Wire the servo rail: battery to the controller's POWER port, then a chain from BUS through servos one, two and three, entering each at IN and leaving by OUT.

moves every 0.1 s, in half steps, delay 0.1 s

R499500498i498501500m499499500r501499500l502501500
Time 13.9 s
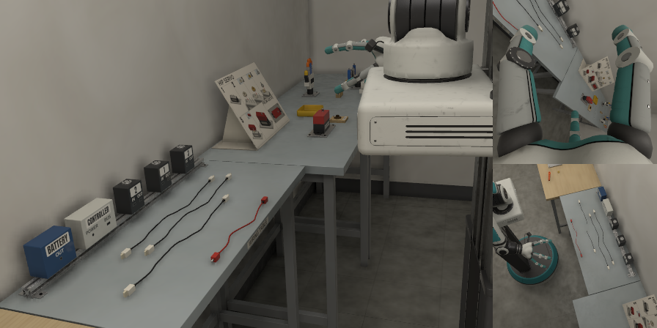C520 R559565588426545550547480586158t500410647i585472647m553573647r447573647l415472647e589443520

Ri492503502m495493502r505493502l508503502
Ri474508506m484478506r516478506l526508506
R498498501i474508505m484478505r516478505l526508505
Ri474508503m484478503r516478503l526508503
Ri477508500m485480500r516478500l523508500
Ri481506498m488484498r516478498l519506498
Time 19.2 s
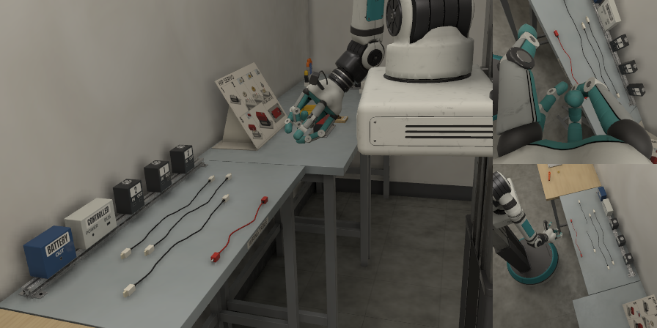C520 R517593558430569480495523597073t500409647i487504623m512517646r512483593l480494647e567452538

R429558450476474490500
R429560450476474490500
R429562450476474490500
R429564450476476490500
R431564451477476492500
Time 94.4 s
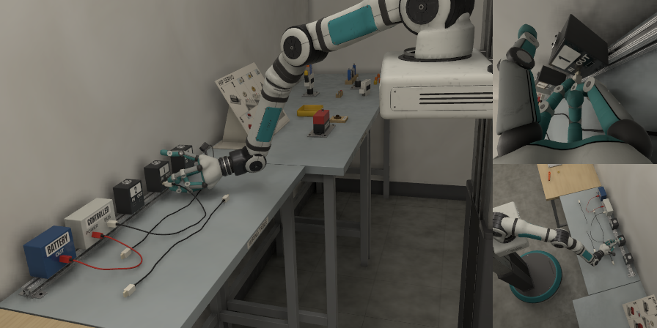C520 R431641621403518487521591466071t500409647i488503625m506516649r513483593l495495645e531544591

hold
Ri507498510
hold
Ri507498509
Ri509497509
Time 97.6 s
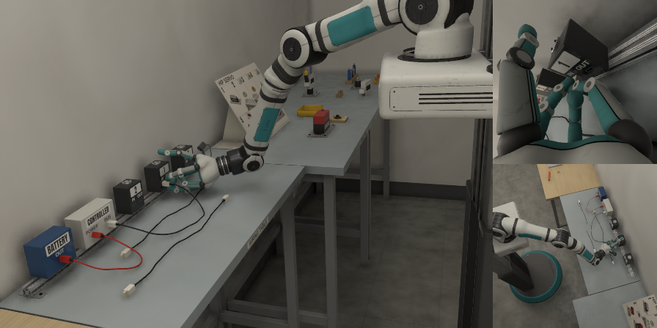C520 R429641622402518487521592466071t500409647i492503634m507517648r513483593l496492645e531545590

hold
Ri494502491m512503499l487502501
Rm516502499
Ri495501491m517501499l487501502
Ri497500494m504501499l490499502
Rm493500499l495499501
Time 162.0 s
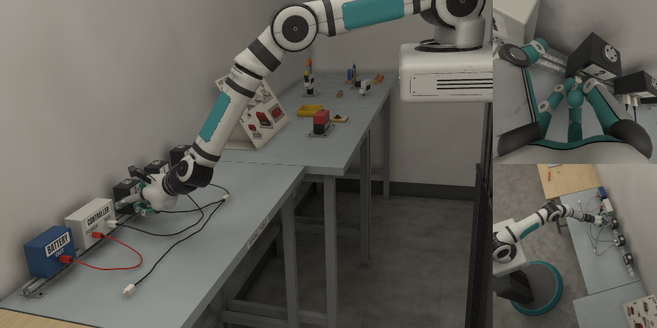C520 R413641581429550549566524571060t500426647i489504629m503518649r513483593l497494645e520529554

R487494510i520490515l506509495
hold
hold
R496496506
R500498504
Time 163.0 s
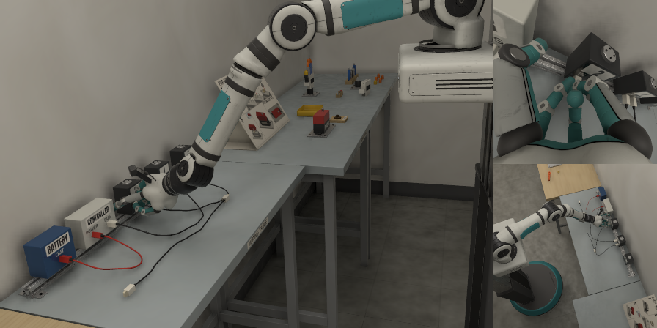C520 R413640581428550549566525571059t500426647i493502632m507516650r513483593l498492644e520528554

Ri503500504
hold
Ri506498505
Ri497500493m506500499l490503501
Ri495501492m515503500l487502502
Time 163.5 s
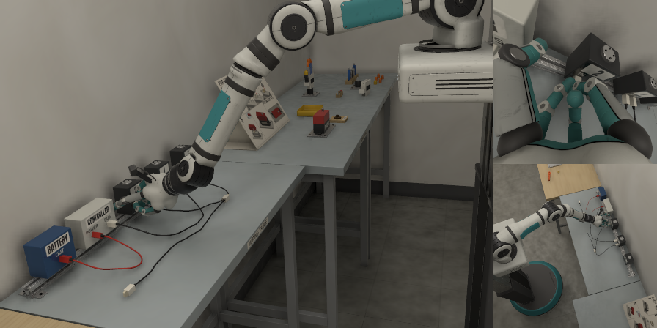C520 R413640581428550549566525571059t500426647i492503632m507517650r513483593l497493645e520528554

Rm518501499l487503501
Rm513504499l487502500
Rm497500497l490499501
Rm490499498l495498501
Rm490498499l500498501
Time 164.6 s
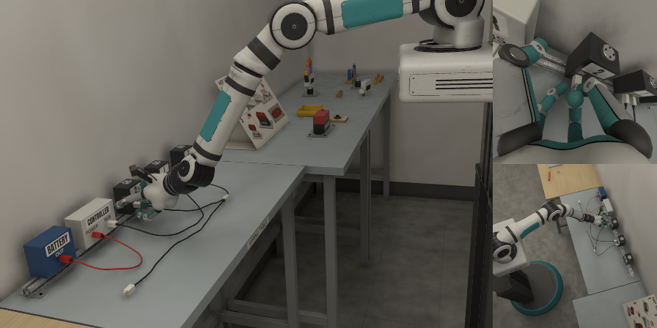C520 R414639580428550549566525571061t500426647i488504625m512517647r513483593l480494646e520526553

R516474480497498493500
R514476477492492486500
R515480468486488478500t500497500
R515484459483484475500t500500499
R515486448481480475500t500501500
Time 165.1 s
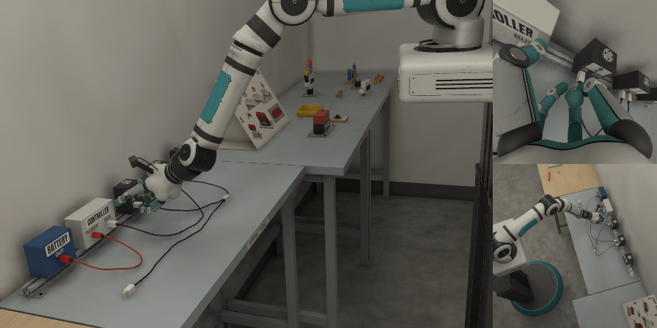C520 R418633573432560542564522573062t500426647i488504625m512517647r513483593l480494646e521513551

R513490443480478478500t500501500
R512492441481474482500
R512494441484472483500
R510496441485470485500
R509498444486470488500
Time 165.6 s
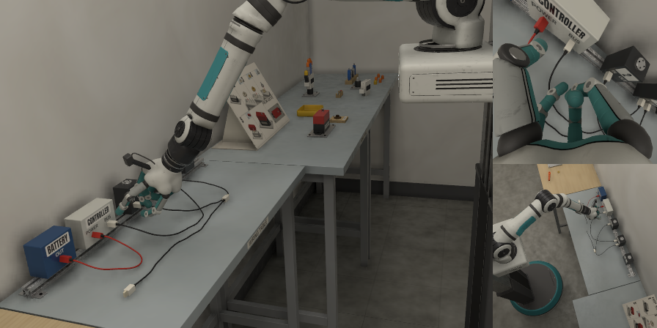C520 R421632556439577517551522583061t500426647i488504625m512517647r513483593l480494646e522503551

R509500450487472490500
R508500457490474491500
R506500469491480495500
R506500474494486496500
R507500475494486496500
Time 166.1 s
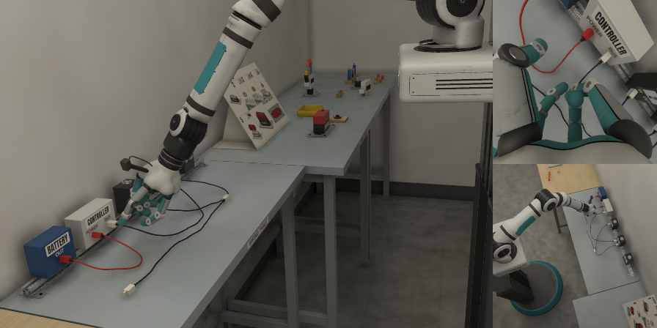C520 R422632542445583495532527591061t500426647i488504625m512517647r513483593l480494646e522502551

R506500474494484496500
R506502463491478495500
R508506447488470497500
R507506439484468498500
R506508437481468497500
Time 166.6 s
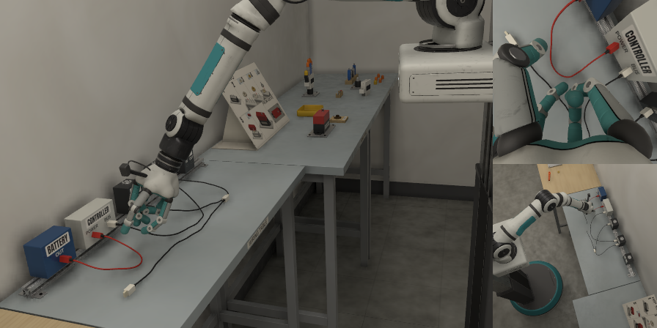C520 R424634532451584479516533593061t500426647i488504625m512517647r513483593l480494646e522504551

R506510437480470498500
R506512437477472501500
R505514439475472502500
R504516442474472505500
R503520446473474509500
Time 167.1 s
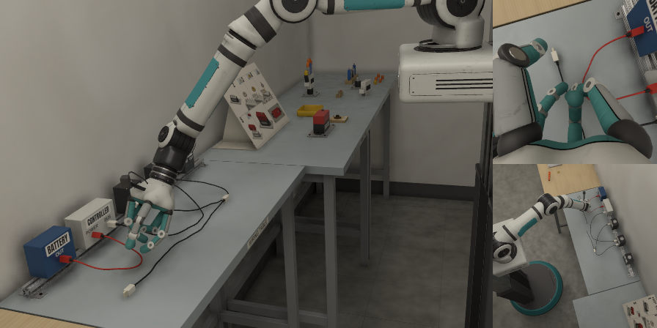C520 R425637513461578451491550586061t500426647i488504625m512517647r513483593l480494646e520515550

R503522451474476511500
R501524461477478512500
R501524471479482513500
R502520484483488511500
R501512493489492509500
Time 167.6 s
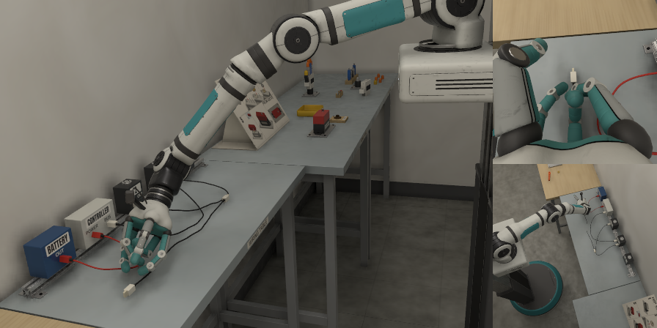C520 R425643500469562428468564570061t500426647i488504625m512517647r513483593l480494646e522537551

R502504499494496507500
hold
hold
hold
hold
hold
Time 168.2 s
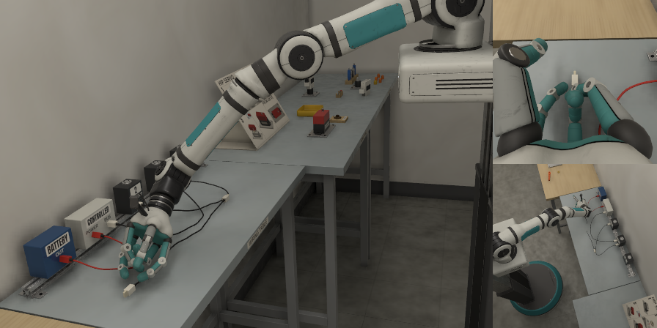C520 R425645499469557424463566565061t500426647i488504625m512517647r513483593l480494646e523544552

hold
R504496500
hold
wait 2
R501502497
R500508494
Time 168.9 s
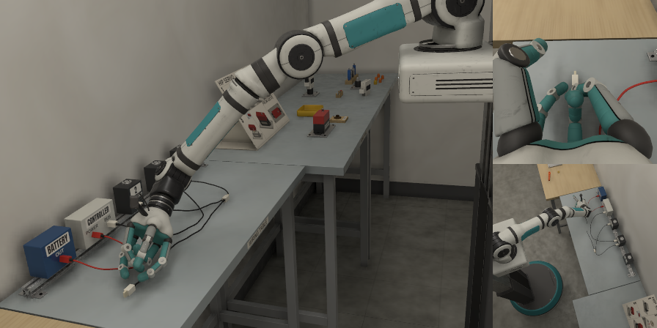C520 R425645499469557424463566565061t500426647i488504625m512517647r513483593l480494646e523544552

R499510492502500499500
R500510494
R500510496
R504512498
R504506500500500500500
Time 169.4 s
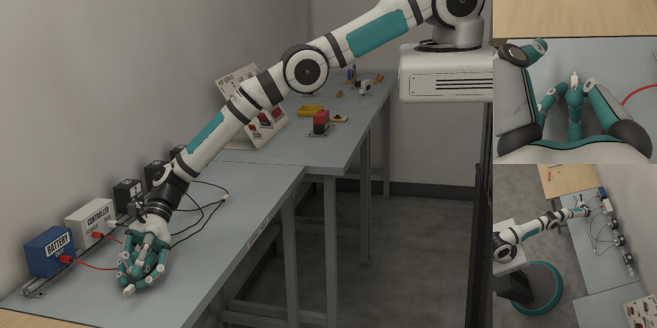C520 R424649497469558424463566565061t500426647i488504625m512517647r513483593l480494646e526552551

hold
hold
Rm495493500l508502500
hold
hold
hold
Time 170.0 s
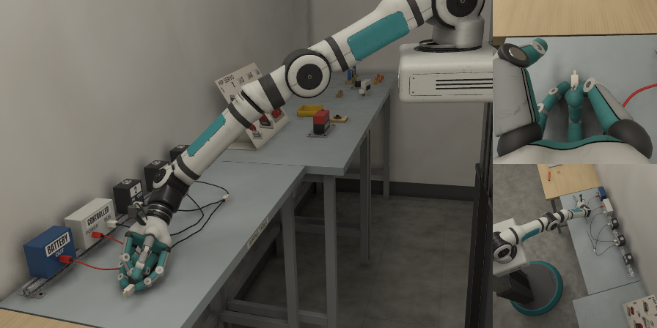C520 R424650497469558424463566566058t500426647i488504625m509513647r513483593l485495647e527555551

Rm497497498l503501499
Rm496496498l505502499
Rm495495497l506502498
Rm494495496l507503497
Rm494495495l508504496
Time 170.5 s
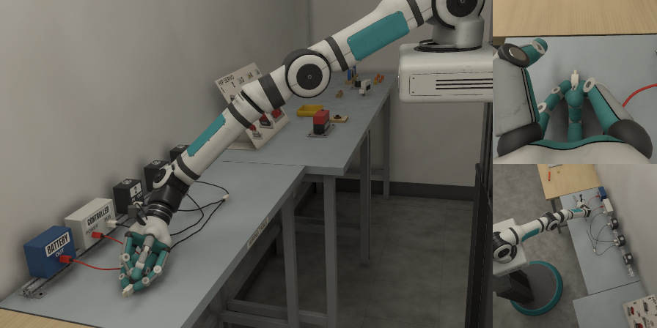C520 R424650497469558424463566566056t500426647i488504625m508510647r513483593l487495648e527555551

Rm493494495l508505495
hold
hold
Rm499499500l514506492
Rm498499499l515506491
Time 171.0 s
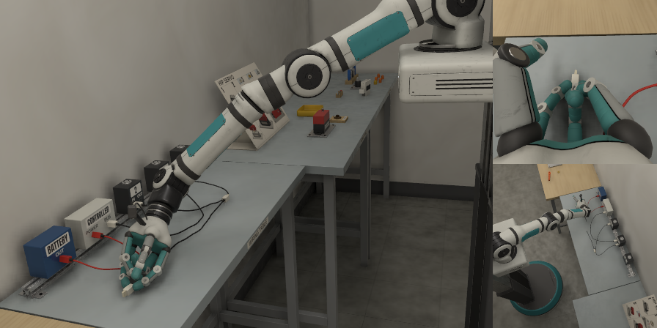C520 R424650497469558424463566566056t500426647i488504625m508510647r513483593l488495647e527555551

Rm496498498l514506492
Rm492494495
Rm488491492
hold
hold
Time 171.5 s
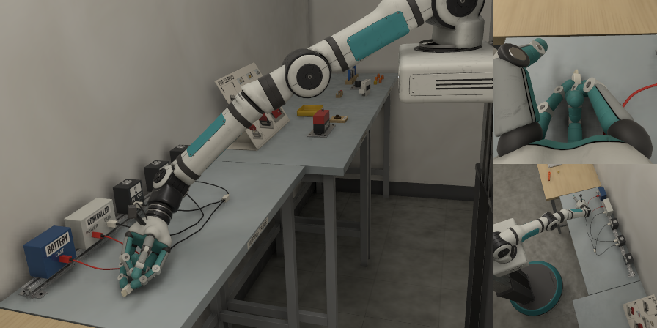C520 R424650497469558424463566566059t500426647i488504625m511514649r513483593l494496645e527555551

hold
hold
R504480505497504499500
R507464512492510497500
R508462523484516494500
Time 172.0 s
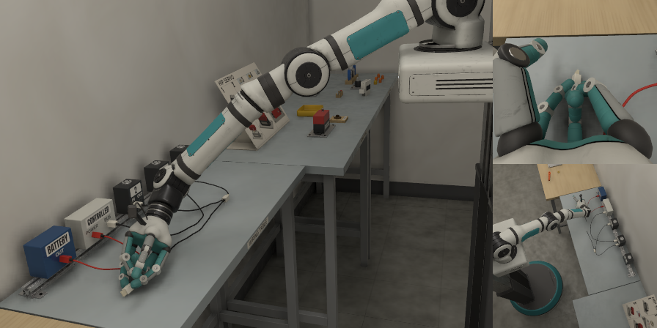C520 R424649497468557424464567565059t500426647i488504625m509514648r513483593l494495645e525551551

R511472532477522492500
R511476541475526493500
R510478550475528493500
R513482555475526493500
R513486562475526493500
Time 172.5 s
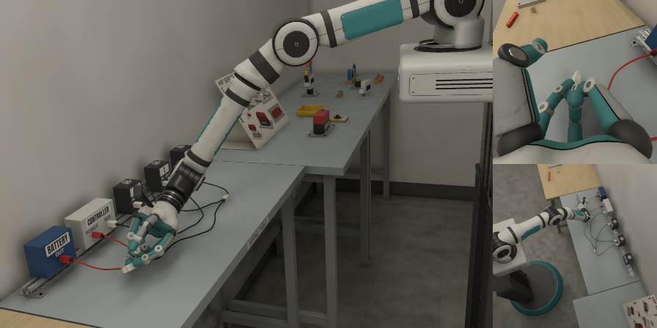C520 R425641506455545423482580557058t500426647i488504625m509514648r513483593l494495645e521536556

R512488564475526491500
R513488566475526491500
R513488571475526493500
R513490573475526493500
R512492575475526493500
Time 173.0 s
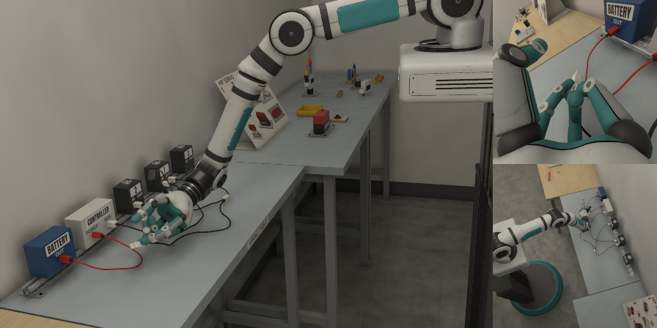C520 R428638524439531427501592538058t500426647i488504625m509514648r513483593l494495645e521532566

R510492576475526493500
R510494576475528491500
R510494576475528491500
R510496576477526492500
R509498577477526492500
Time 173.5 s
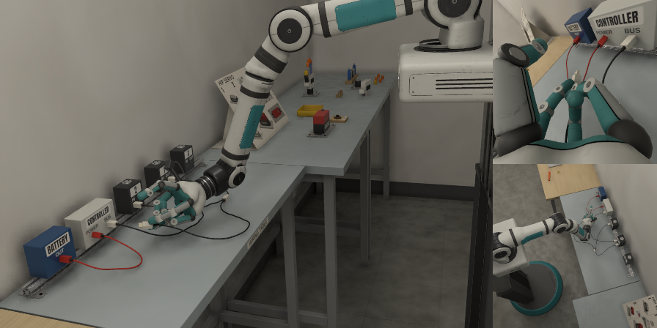C520 R429636545424521438516598513058t500426647i488504625m509514648r513483593l494495645e522532575

R507498578475526493500
R506498576475528493500
R503500575475528493500
R503502573475526493500
R500504572475526493500
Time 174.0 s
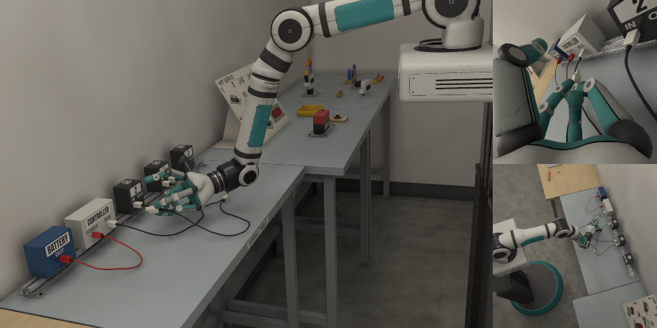C520 R430636566412515455524596486058t500426647i488504625m509514648r513483593l494495645e524533583

R497504569477528492500
R493506561477526492500
R492508553478524494500
R486510545480522493500
R483510537482520494500
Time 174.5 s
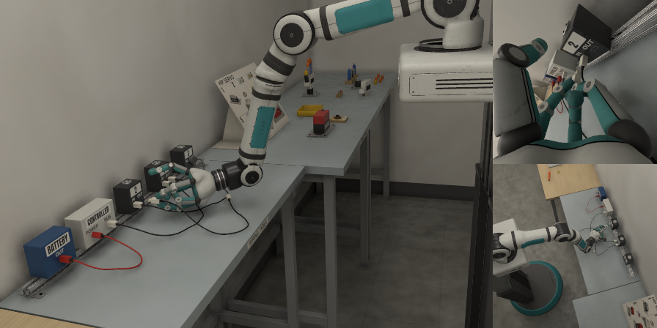C520 R428638584404514474524588459058t500426647i488504625m509514648r513483593l494495645e526536587

R484508524487516495500
R488506514492512497500
R493502505495506498500
R500500500
R503498501500502500500
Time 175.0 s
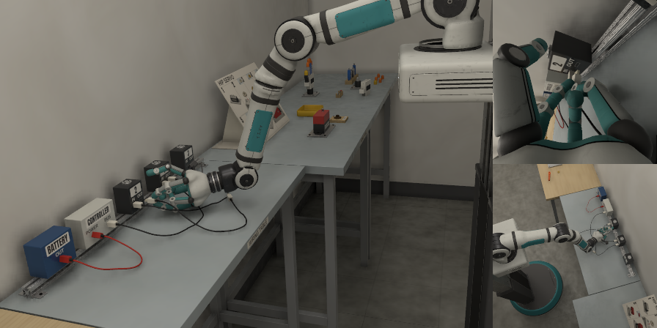C520 R424641590402515484522582447058t500426647i488504625m509514648r513483593l494495645e526539586

hold
R502496499
R500496500
R495498504506498504500
R492498508511496506500
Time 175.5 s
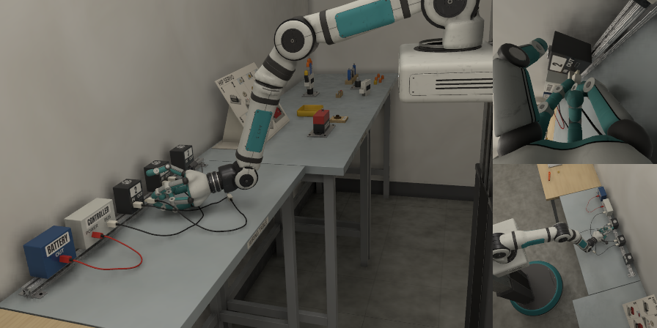C520 R424641590402516485521582447058t500426647i488504625m509514648r513483593l494495645e526539586

R491498510511496506500
R492498508511496506500
R497498503
hold
hold
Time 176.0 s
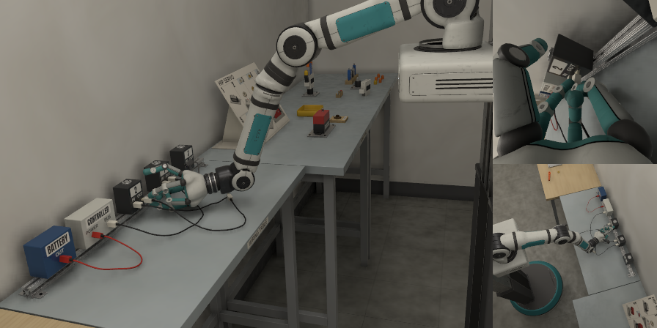C520 R421641592402512483519587455058t500426647i488504625m509514648r513483593l494495645e527543587

hold
R502498504
R502498504500502500500
R501500502
R497500499
R497500497
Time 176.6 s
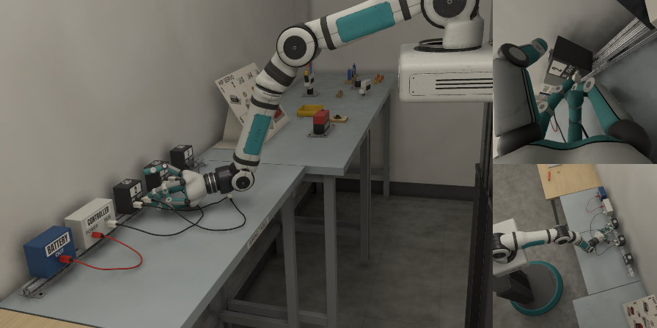C520 R421641592402512484518587455058t500426647i488504625m509514648r513483593l494495645e527543587

R497500497
R496498502
R495496504
R493496505
R493496505
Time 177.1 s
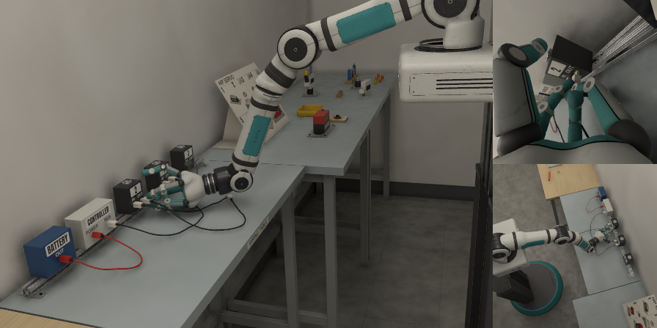C520 R420641592402512484518587455058t500426647i488504625m507515648r513483593l494495645e528544586

hold
hold
R497496503
hold
R499496503
R503496503
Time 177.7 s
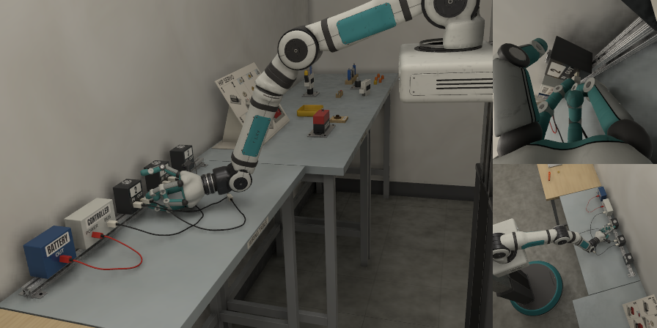C520 R419642592402512484519587455058t500426647i488504625m505516647r513483593l495494645e528545586

R507494501
R511494500
R514494498
R511496500l507509495
hold
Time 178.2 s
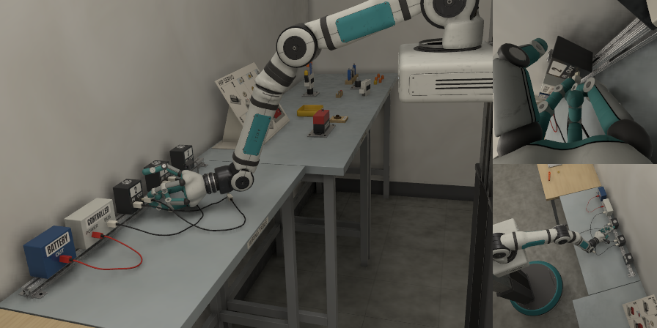C520 R421641592402512484518587455058t500426647i488504625m506515647r513483593l496493645e527543587

hold
hold
hold
R502498499
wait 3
R499498503505492502500
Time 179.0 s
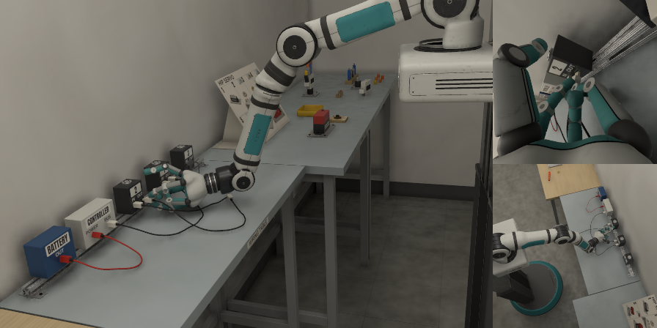C520 R421641592402512484518587455058t500426647i488504625m506515647r513483593l496494645e527543587

R497498503512486503500
R497500503512486503500
R497498503510488502500
R501498502507492501500
R503498501
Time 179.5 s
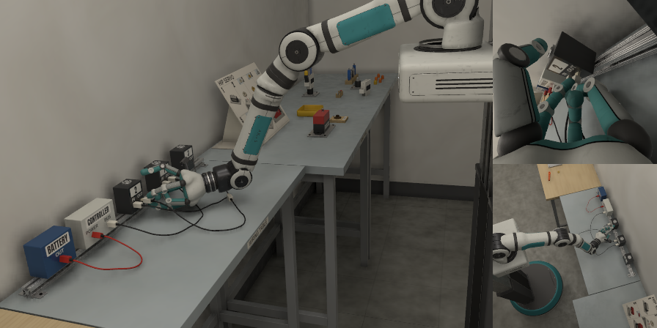C520 R420641592404512475520591465058t500426647i488504625m506515647r513483593l496494645e529546589

hold
hold
R500498500499498498500
R496498502
R496498502
R497500499
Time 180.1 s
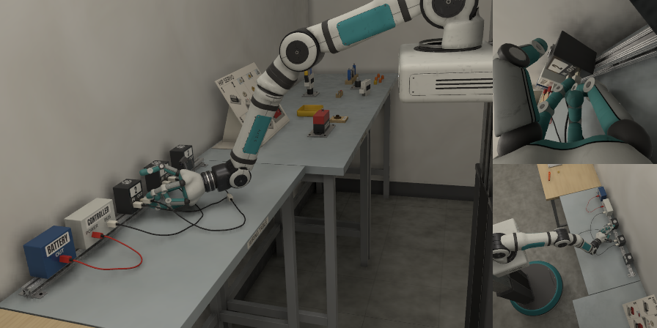C520 R419641592404513474522591466058t500426647i488504625m506515647r513483593l496494645e529547589

R496498500
R494498502
R493498505
R492498506
hold
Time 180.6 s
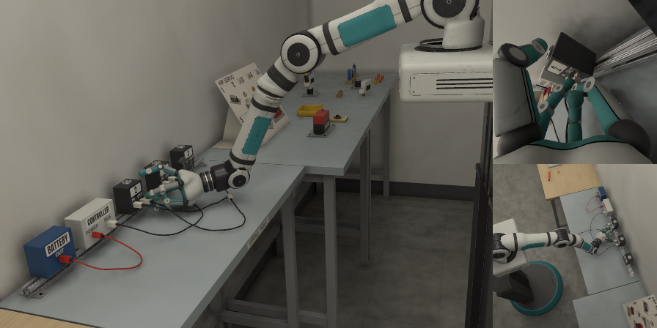C520 R418642592404513473522592466058t500426647i488504625m505516647r513483593l496493645e530548589

hold
hold
R502498499
R506496500
R510496498
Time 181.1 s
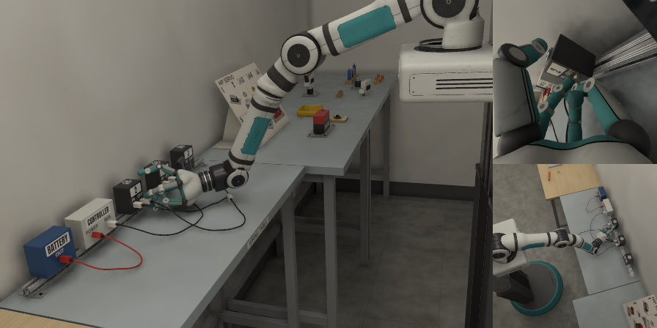C520 R418642593404513473522592466058t500426647i488504625m505516647r513483593l496493645e530548589

R513496499
R514496498
hold
hold
hold
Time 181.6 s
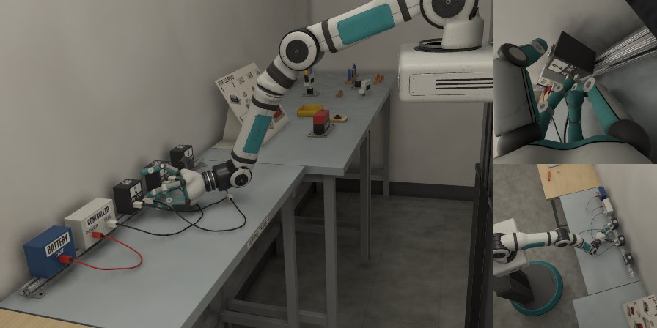C520 R420641592404513474522592466059t500426647i488504625m505516647r513483593l496493645e529546590

R517494495498498496500
R530490489499496492500
R529486492499492483500
R522488495500486474500
R516488497503482471500
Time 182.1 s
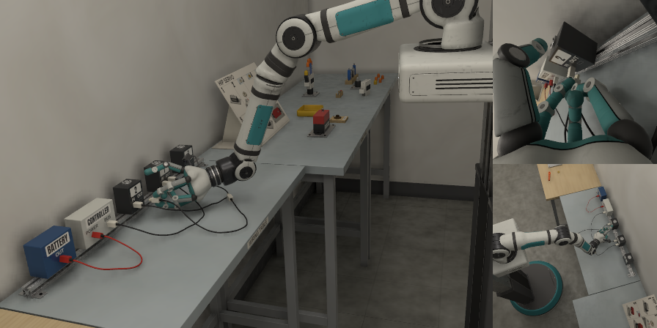C520 R425640591407522469532589467059t500426647i488504625m505516647r513483593l496493645e528538591

R517490499507480471500
R515490500512480471500
R513490499515482470500
R511492500519484473500
R511492500521484474500
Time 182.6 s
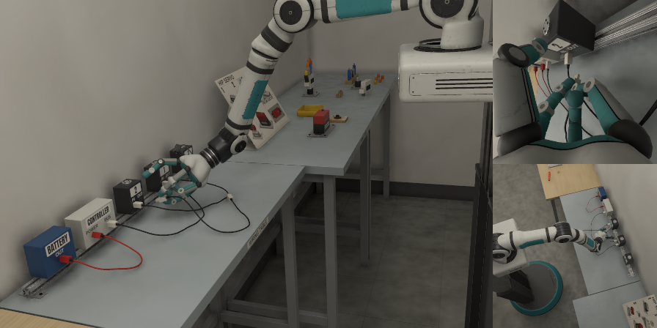C520 R429639590423549459559579483059t500426647i488504625m505516647r513483593l496493645e527523594

R509494501524484475500
R506494500525486476500
R508494499528486479500
R510494498529486481500
R508496499530488483500
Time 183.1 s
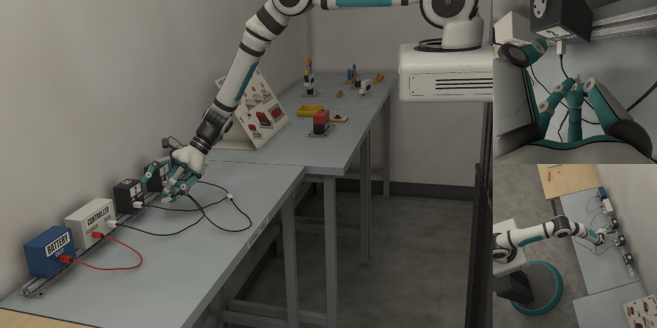C520 R432639590441573465575565510059t500426647i488504625m505516647r513483593l496493645e527513591

R508498499532490484500
R508498499534492488500
R508496499535496490500
R513500499531506491500
R512500497526518495500
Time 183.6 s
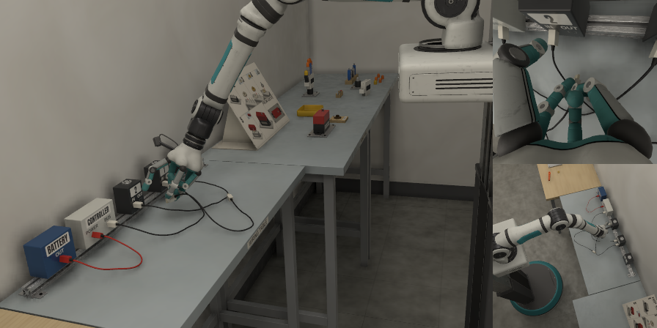C520 R433639591452587486581549532059t500426647i488504625m505516647r513483593l496493645e525505583

R514502498519528499500
R513500499514532503500
R511504500513534505500
R513506501514534507500
R515508500515532511500
